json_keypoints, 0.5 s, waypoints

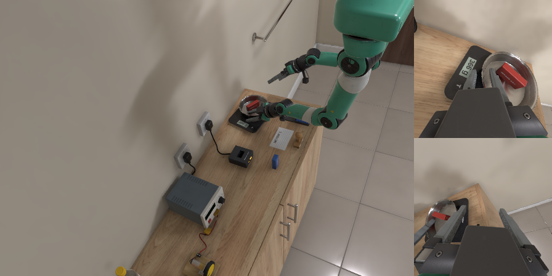R 444 -94 893, 71 17 -69, -19 -89 -42, 80. L 462 151 845, 79 0 -62, 29 -88 38, 30. Base. Camera -195 1094 2075, 47 -45 -76, -81 -56 -17
{"right": {"points": [359.0, -114.4, 975.0, 453.6, -49.8, 913.6, 434.3, -138.6, 871.9]}, "left": {"points": [367.2, 151.4, 918.8, 469.1, 129.3, 854.3, 454.3, 173.3, 835.4]}, "base": [0.0, 0.0, 0.000]}

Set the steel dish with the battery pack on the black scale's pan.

{"right": {"points": [359.0, -114.5, 975.1, 453.6, -49.7, 913.7, 434.3, -138.5, 871.9]}, "left": {"points": [350.9, 153.8, 946.6, 452.8, 131.5, 882.1, 438.0, 175.6, 863.0]}, "base": [-0.1, -0.1, 0.000]}
